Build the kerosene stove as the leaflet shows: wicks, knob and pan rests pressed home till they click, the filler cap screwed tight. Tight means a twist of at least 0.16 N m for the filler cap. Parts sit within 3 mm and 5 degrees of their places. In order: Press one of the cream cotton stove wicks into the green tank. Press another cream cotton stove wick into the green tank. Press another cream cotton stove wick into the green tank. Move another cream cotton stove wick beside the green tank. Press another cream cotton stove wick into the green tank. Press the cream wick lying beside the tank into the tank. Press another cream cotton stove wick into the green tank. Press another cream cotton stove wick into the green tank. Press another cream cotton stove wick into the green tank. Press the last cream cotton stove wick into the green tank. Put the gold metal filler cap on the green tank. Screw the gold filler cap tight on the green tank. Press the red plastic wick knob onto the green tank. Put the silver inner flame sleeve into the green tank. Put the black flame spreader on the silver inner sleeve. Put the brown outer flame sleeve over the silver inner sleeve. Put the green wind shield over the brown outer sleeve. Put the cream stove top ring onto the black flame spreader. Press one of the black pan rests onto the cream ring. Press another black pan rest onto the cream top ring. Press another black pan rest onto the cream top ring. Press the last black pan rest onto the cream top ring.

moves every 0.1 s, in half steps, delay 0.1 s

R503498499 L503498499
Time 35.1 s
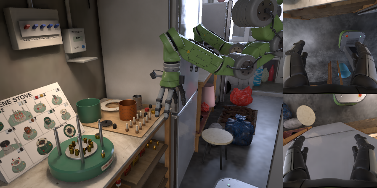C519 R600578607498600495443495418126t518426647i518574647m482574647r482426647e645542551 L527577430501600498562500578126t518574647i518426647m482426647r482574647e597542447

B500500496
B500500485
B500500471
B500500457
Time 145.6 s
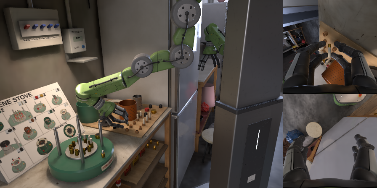C519 R620578608496600497409495458126t518426647i518574647m482574647r482426647e631542537 L474618483570570516432559544020t518518647i518482646m482488646r482510647e501542471

L503498499573576517500e499500502
L503498499573574514500e498500499
L503500499568568514500e497500501
L501500498553554512500e500500500
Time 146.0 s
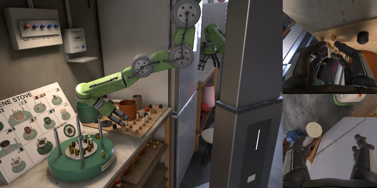C519 R620578608496600497409495458126t518426647i518574647m482574647r482426647e631542537 L474618483571569514467515593020t518518647i518482646m482488646r482510647e501542471

L501500498537538507500e498502499
L498508499520520505500
L496514500
L496510500
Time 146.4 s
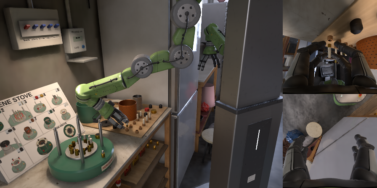C519 R620578608496600497409495458126t518426647i518574647m482574647r482426647e631542537 L473620484571569514484497599020t518518647i518482646m482488646r482510647e501543471

L500504500500500500500
hold
hold
L503500499
L502502501
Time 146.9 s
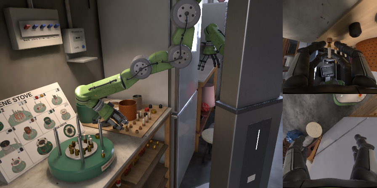C519 R620578608496600497409495458126t518426647i518574647m482574647r482426647e631542537 L473621484571569514484497599020t518518647i518482646m482488646r482510647e500544471

L502504501
L503506499
L501506498
L501506498
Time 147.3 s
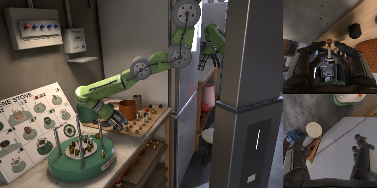C519 R620578608496600497409495458126t518426647i518574647m482574647r482426647e631542537 L473622484571569514484497599020t518518647i518482646m482488646r482510647e500545471

hold
L503500499
hold
hold
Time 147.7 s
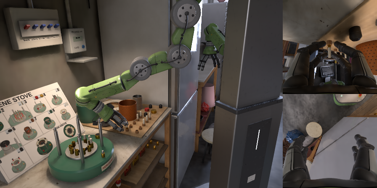C519 R620578608496600497409495458126t518426647i518574647m482574647r482426647e631542537 L473623484571569514484497599020t518518647i518482646m482488646r482510647e500545471

L503502499
L503506499
L501508498
L501506498
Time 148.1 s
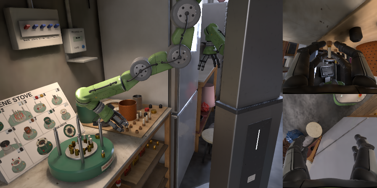C519 R620578608496600497409495458126t518426647i518574647m482574647r482426647e631542537 L473624484571569514484497599020t518518647i518482646m482488646r482510647e500546471

hold
hold
hold
Lm500502499r500497499
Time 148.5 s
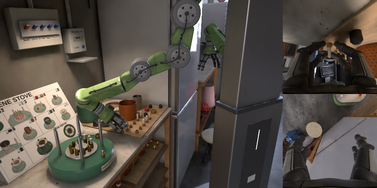C519 R620578608496600497409495458126t518426647i518574647m482574647r482426647e631542537 L473625484571569514484497599020t518518647i518482646m482488646r482510647e500547471

Lm500501500r500499500
Lt500501500i500499500m500499500r500501500
Lt500502500i500498500m500498500r500502500
Lt500501500i500499500
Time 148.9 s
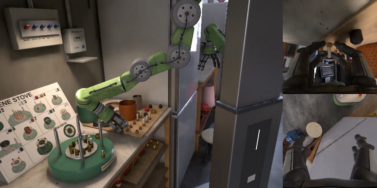C519 R620578608496600497409495458126t518426647i518574647m482574647r482426647e631542537 L473625484571569514484497599021t518519647i518482646m482487646r482511647e500547471

Li500501500
Lt500499500m500497500r500505500
Lm500497500r500506500
Lm500497500
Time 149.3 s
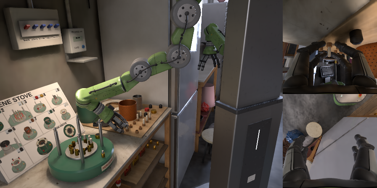C519 R620578608496600497409495458126t518426647i518574647m482574647r482426647e631542537 L473625484571569514484497599021t518519647i518482646m482485646r482515647e500547471

Lt500501500i500498500m500496500r500504500
hold
hold
hold
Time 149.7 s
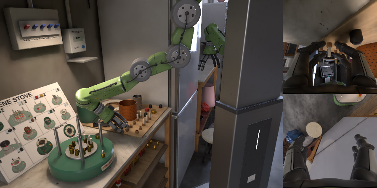C519 R620578608496600497409495458126t518426647i518574647m482574647r482426647e631542537 L473625484571569514484497599023t518520647i518480646m482480646r482519647e500547471

L501498498
L495490497
L490478497
L492472498498494508500
L498472499497486514500
